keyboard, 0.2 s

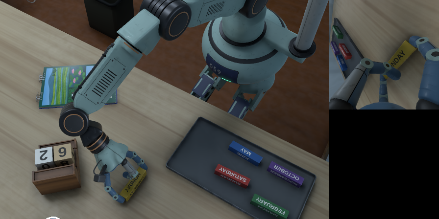R -76 922 404, 60 70 -38, -59 71 38, 83, tips 0 23 108, 56 29 148, -56 29 148. Base. Camera 967, 0 82 58, 100 0 0

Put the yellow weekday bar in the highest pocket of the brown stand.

> r5 x15
